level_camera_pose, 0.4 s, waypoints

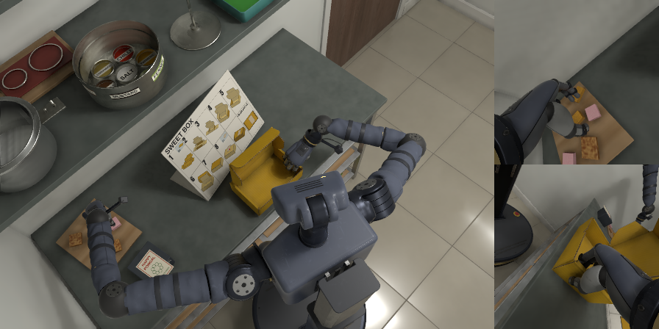R 53 1529 759, -23 97 9, -66 -9 -75, 4, tips 15 35 125, 23 54 125, 5 53 125, -13 53 121, -27 53 109. L -639 1453 544, 0 100 0, 67 0 -74, 58, tips 15 -11 124, 24 -83 125, 6 -83 125, -10 -41 66, -21 -39 60. Base. Camera 2392, -8 89 45, 100 9 0
R513882440477597509434491425004t500500500i500500500m500500500r500500500l500500500 L340863386500600500567500426058t500500500i500500500m500500500r500500500l500500500 B500500500

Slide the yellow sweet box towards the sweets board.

R513882440477597509434491425013t500495499i499506500m500506500r500507500l499506500 L340863386500600500567500426057
